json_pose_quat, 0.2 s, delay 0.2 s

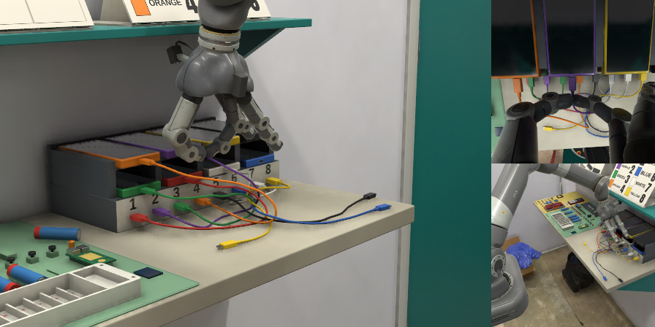R 697 279 99, 24 -3 -97, -3 -100 3, 0, tips 0 -12 159, 30 122 160, 0 9 161, -30 125 157. Camera -204 1061 352, 70 -68 -22, -70 -72 -1
{"arm": {"position": [0.697, 0.279, 0.099], "rotation": [0.014, 0.992, -0.011, 0.123], "gripper": 0.000, "thumb": [0.000, -0.012, 0.159], "index": [0.030, 0.122, 0.160], "middle": [0.000, 0.009, 0.161], "ring": [-0.030, 0.125, 0.157]}}

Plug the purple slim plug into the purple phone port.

{"arm": {"position": [0.706, 0.280, 0.103], "thumb": [0.000, -0.009, 0.157], "index": [0.030, 0.123, 0.159], "middle": [0.000, 0.004, 0.159], "ring": [-0.030, 0.123, 0.159]}}
